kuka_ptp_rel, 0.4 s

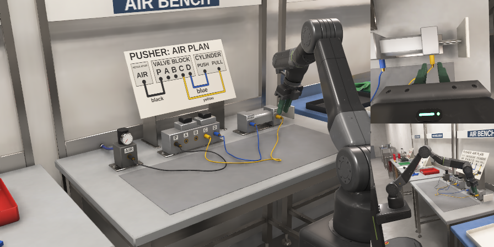R joints 26 51 52 10 59 -30, 686 -343 78, 34 0 -94, 0 -100 0, 26. Torso joints 363. Base. Camera -533 928 583, 80 -51 -30, -55 -83 -5

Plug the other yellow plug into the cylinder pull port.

PTP_REL {A1 2.54, A2 -9.74, A3 5.92, A4 0.47, A5 4.24, A6 -2.00}
